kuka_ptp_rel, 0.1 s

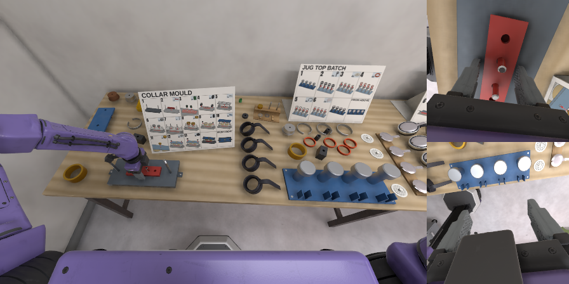R joints 158 10 -52 73 44 -103 -21, 402 -583 1278, 0 0 -100, 0 -100 0, 94. L joints 118 41 18 106 -68 -43 -35, 446 316 835, 0 3 -100, 100 -4 0, 57. Torso joints 815. Base. Head 0 55. Camera 123 0 1521, 57 0 -82, 0 -100 0

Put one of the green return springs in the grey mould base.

R: PTP_REL {A1 -0.02, A2 0.05, A3 0.00, A4 -0.06, A5 0.00, A6 -0.02, A7 0.00}
L: PTP_REL {A1 2.08, A2 0.60, A3 -0.29, A4 1.09, A5 1.04, A6 -1.40, A7 -0.11}
